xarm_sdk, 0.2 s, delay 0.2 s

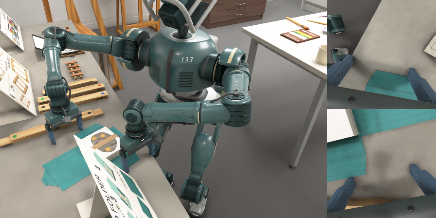R 448 -286 12, -1 -3 -100, 94 -33 0, 104. L 441 30 12, 1 3 -100, 94 -34 0, 104. Base. Camera 1035 414 761, -72 -35 -60, -44 90 0
right.set_servo_cartesian([448.0, -286.0, 12.3, 180.0, 1.8, 70.6])
right.set_gripper_position(802)
left.set_servo_cartesian([441.3, 30.0, 12.3, 180.0, -1.8, 70.3])
left.set_gripper_position(803)
base.move(0.0, 0.0, 0.0)

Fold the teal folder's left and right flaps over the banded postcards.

right.set_servo_cartesian([449.0, -282.3, 16.8, 179.9, 0.9, 70.0])
right.set_gripper_position(804)
left.set_servo_cartesian([439.8, 25.0, 16.3, 179.9, -1.0, 69.8])
left.set_gripper_position(804)
base.move(0.1, 0.0, 0.0)
